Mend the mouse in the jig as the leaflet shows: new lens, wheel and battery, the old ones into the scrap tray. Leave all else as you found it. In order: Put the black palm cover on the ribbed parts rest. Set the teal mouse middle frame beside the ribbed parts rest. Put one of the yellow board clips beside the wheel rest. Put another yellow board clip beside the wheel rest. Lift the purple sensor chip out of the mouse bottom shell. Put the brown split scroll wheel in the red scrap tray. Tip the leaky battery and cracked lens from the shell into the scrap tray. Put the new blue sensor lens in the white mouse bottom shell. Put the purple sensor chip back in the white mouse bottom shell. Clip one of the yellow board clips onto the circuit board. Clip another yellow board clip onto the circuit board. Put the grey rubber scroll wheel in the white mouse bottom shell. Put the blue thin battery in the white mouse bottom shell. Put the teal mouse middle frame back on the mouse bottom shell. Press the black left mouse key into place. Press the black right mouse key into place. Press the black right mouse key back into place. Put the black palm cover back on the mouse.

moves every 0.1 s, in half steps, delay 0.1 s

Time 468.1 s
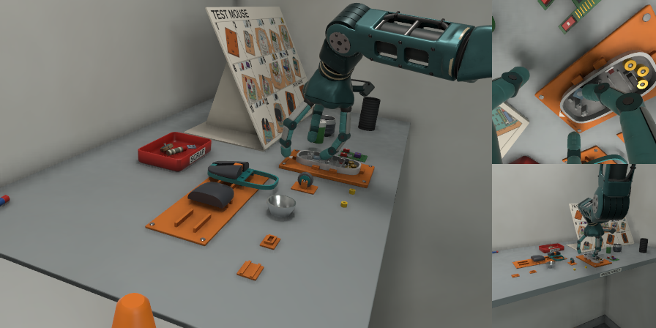C522 R537571451493600504496504400083t500435652i517510654m444532652e588509387

Ri499500497
Ri505503498
Ri507504498
Ri505503498
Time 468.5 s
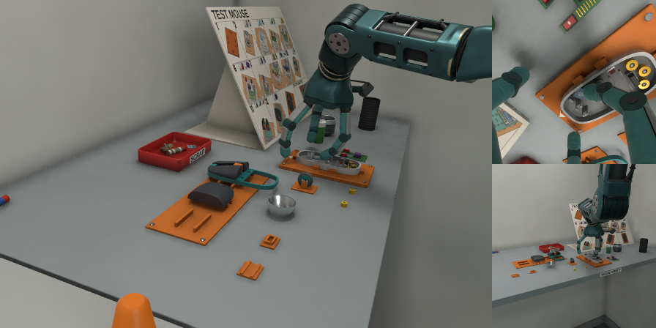C522 R536571452493600504496504400085t500435652i519511652m444532652e588509387

R498502499i503502499
Ri500500501
Ri496498502
Ri492496501
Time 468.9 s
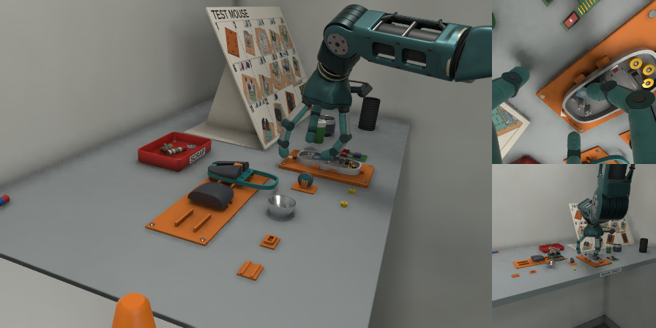C522 R536571452492600504496504400087t500435652i522513651m444532652e588509387

Ri492495501
Ri492495501
R497502503
R495502503i494496499
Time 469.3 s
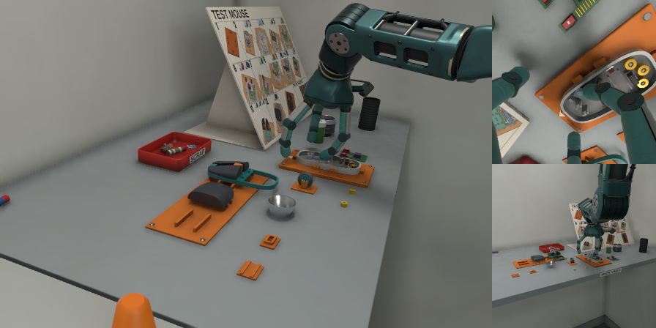C522 R536571451493600504496504400084t500435652i518510654m444532652e588509387

R493502502i496497497
Ri500500497
R493500502i504503498
Ri505503498
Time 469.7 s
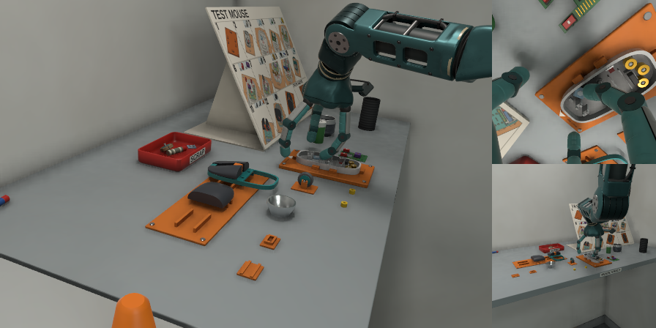C522 R536571451493600504496504400085t500435652i519511653m444532652e588509387

R497498501i503502497
R500498500i500500498
Ri498499500
R500498500i497498502
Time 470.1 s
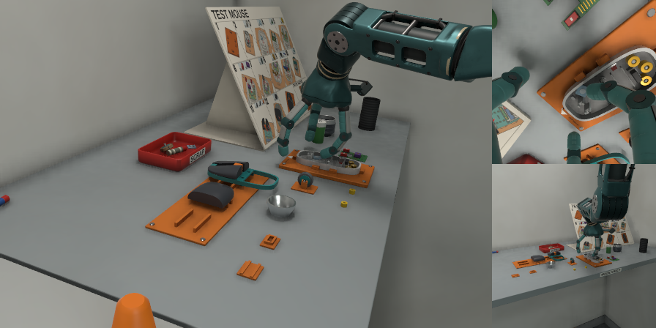C522 R535571452492600504496504400087t500435652i522513650m444532652e588509387

hold
hold
hold
hold
hold
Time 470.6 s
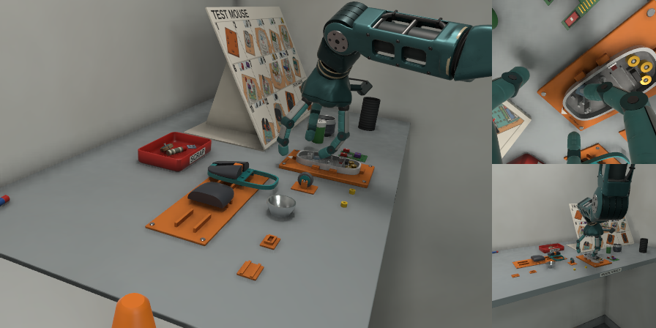C522 R535570452492600504496504400085t500435652i519511652m444532652e588509387

hold
R502500501502490501500t500499500
R503498499501480503500
R503498499501478503500
R501496498501478503500
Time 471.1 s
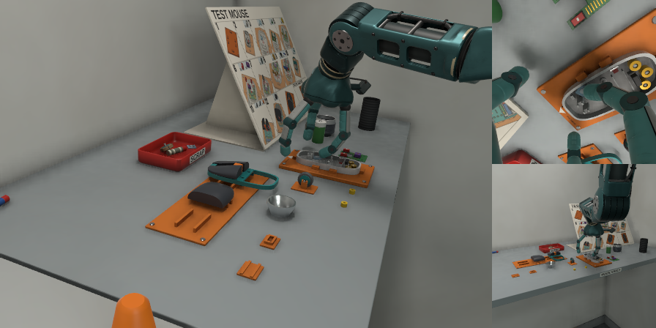C522 R536570452491599504505505400085t500434652i519511652m444532652e590509387

R501498496501476503500
R501498498501476503500
R503498499499478502500
R503498497499478502500
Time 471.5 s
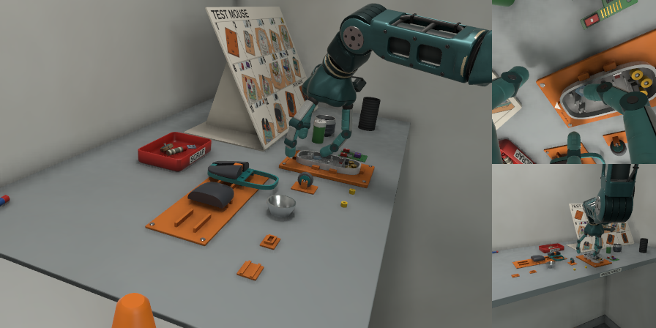C522 R536570451489599503523506403085t500434652i519511652m444532652e592510385

R501500496501478503500
R501500496501478503500
R501500496501478503500
R501500496501478503500
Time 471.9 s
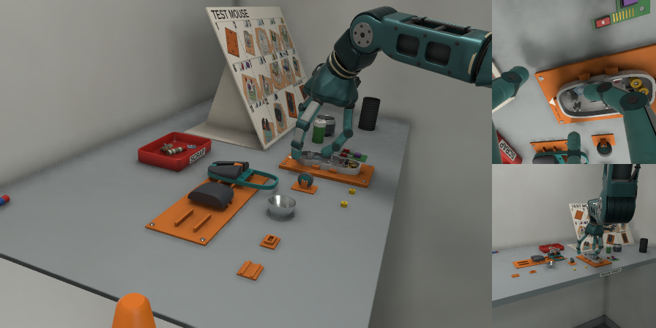C522 R536569450487599501539506408085t500434652i519511652m444532652e594511384

R501502496499486502500
R501504498
R501504498
R501504498
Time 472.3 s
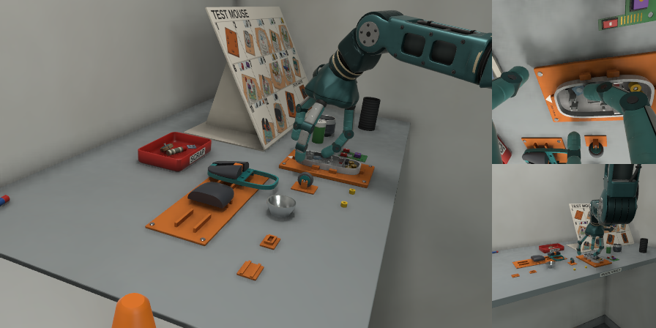C522 R536570450486599500546507412085t500434652i519511652m444532652e595511384

hold
R500502500
hold
hold
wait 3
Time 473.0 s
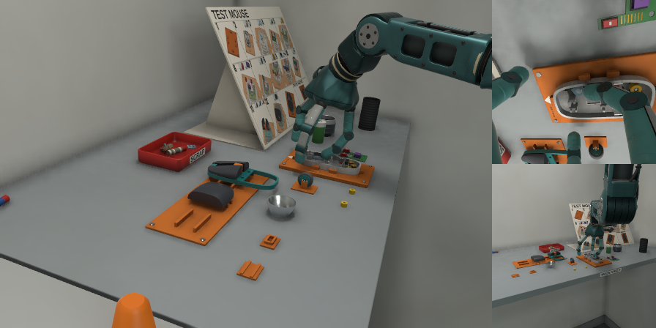C522 R536571450486599500546507412085t500434652i519511652m444532652e595511384

hold
hold
R498502499
hold
hold
R498502499
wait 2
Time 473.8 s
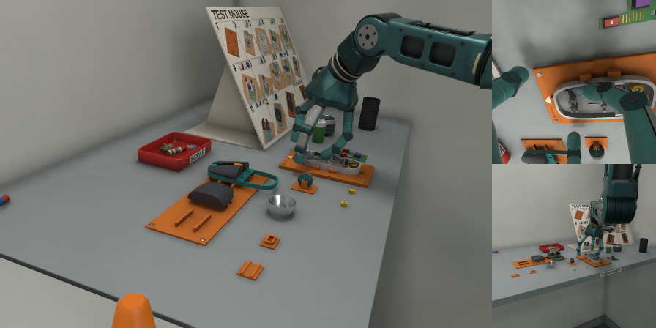C522 R536571449486599500546507412085t500434652i519511652m444532652e595511384

hold
hold
hold
Ri499500500
hold
hold
hold
Ri499499500
R498500499t500499501
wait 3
Ri499500499
Ri500500499
hold
Ri501500500
hold
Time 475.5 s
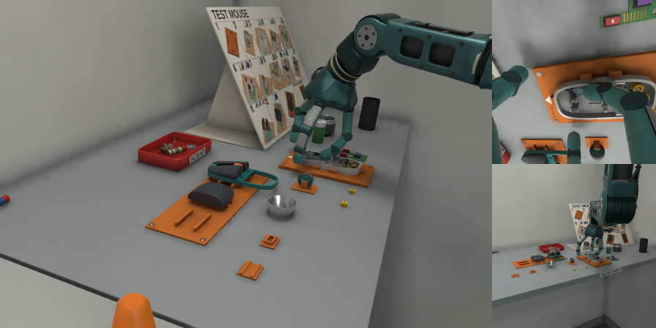C522 R536571449486599500546507412086t500433653i519511652m444532652e595511384

Ri500500501
Ri499500501
hold
hold
R498502499
R498504499i500500499
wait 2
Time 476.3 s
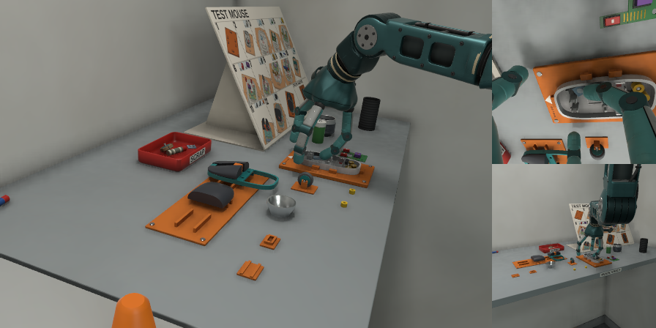C522 R536571449486599500546507412086t500433653i519511653m444532652e595511384

hold
hold
hold
hold
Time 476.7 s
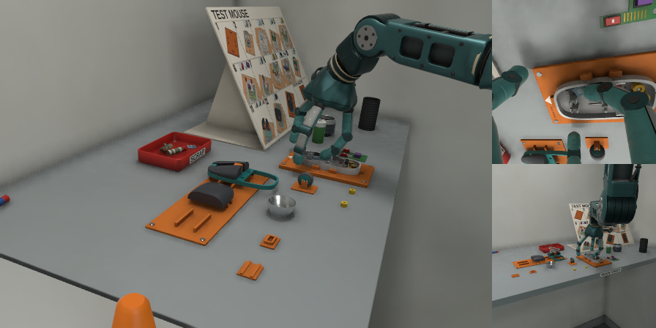C522 R536571449486599500546507412086t500433653i519511652m444532652e595511384

hold
hold
hold
R498500499
R496500499
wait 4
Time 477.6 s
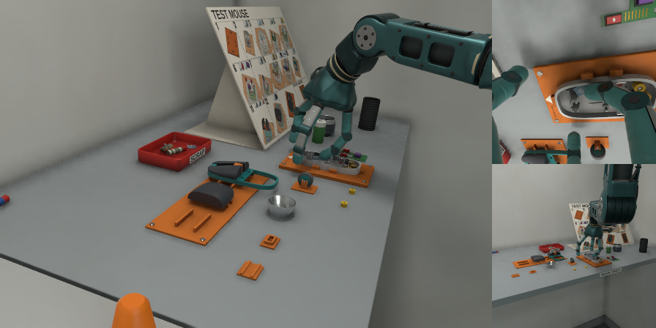C522 R535571449486599500546507412086t500433653i520511652m444532652e595511384

hold
hold
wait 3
R498500499
hold
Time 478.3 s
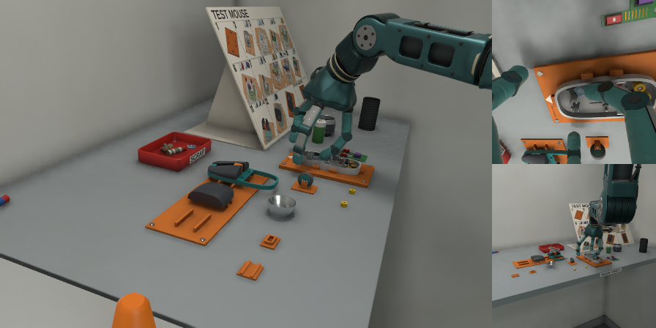C522 R535571449486599500546507412086t500433653i520511652m444532652e595511384

R500498500
hold
Ri499500499
hold
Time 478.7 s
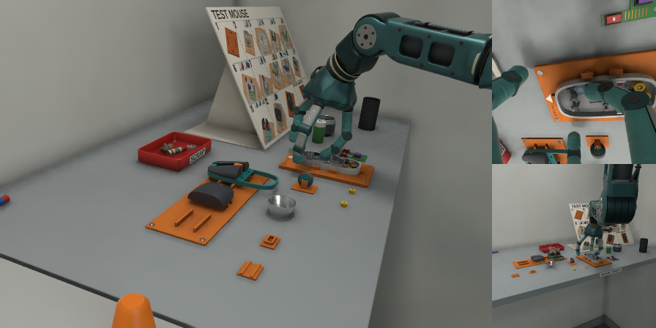C522 R535571449486599500546507412087t500433653i520511652m444532652e595511384

hold
hold
hold
hold
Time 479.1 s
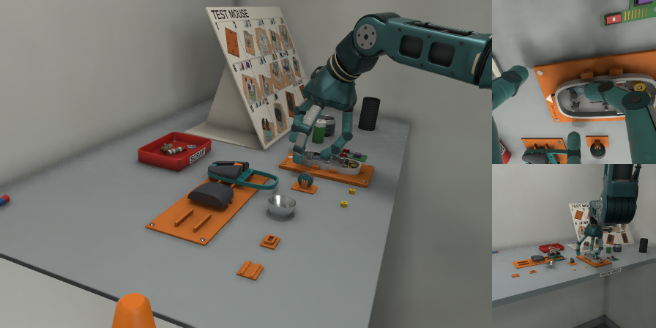C522 R535571449486599500546507412087t500433653i520511652m444532652e595511384

hold
hold
R500498500
hold
R498498499
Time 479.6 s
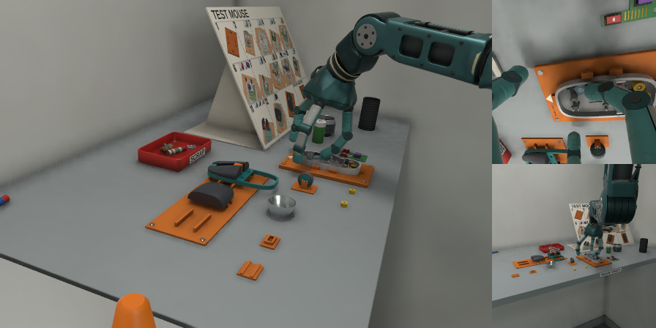C522 R535571449486599500546507412087t500433653i520511652m444532652e595511384

R497498501
hold
R500498500
Ri499500499
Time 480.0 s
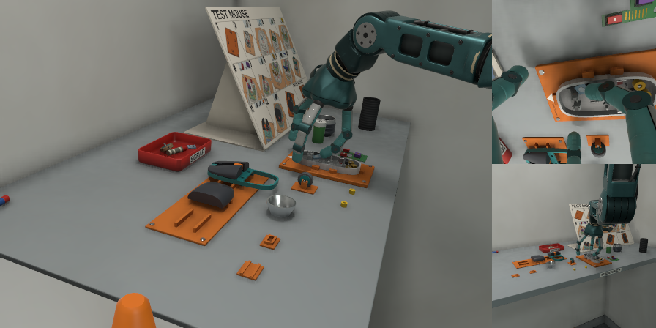C522 R535570449486599500546507412087t500433653i520512652m444532652e595511384

hold
hold
hold
hold
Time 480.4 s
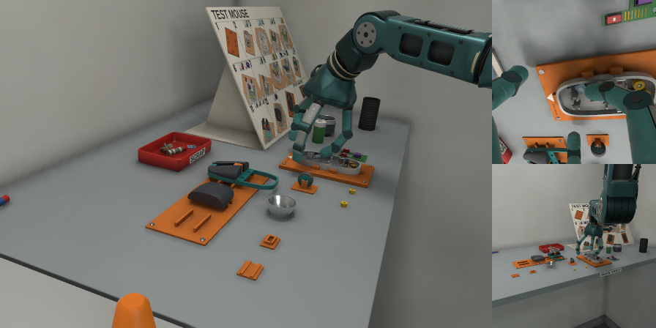C522 R535570449486599500546507412087t500433653i520512651m444532652e595511384

hold
hold
hold
R500500500500504500500
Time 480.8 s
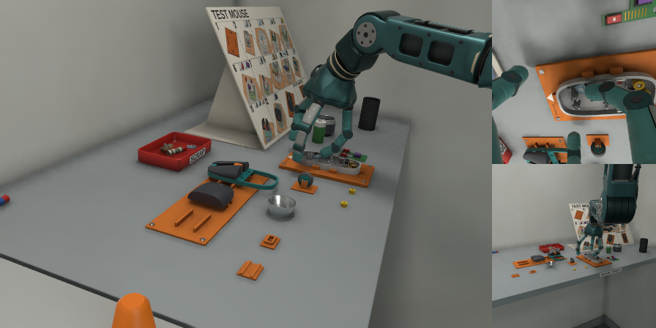C522 R535570449486599500546507412087t500433653i520512651m444532652e595511384

R499500502500510500500
R499500502500512500500
R498500499500512500500
R500500500500512500500
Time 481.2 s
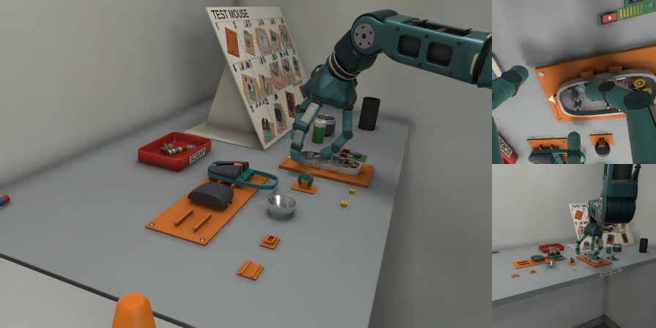C522 R535570450486599501540507409087t500433653i520512651m444532652e595511384

R500500500500512500500
R500500500500510500500
R500500500500510500500
R500500500500512500500
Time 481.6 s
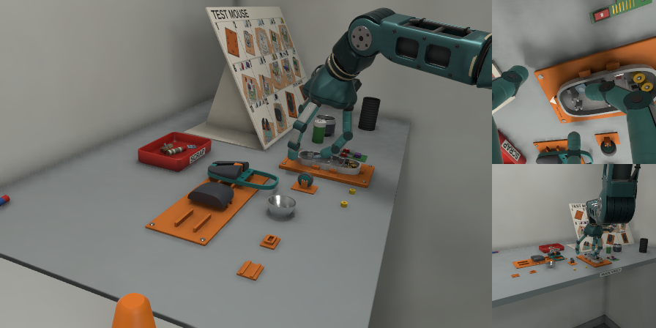C522 R535570450486599502532507405087t500433653i520512651m444532652e594511384

R500502500500512500500
R500502500500512500500
R498500499500510500500
R498498499500506500500
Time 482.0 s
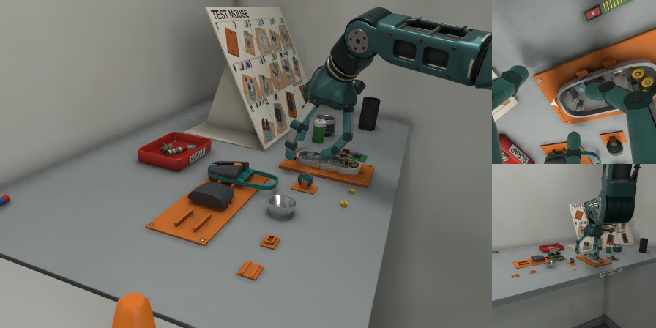C522 R535570450486599504523507403087t500433653i521512651m444532652e594511384

hold
R500500500i500500499
hold
hold
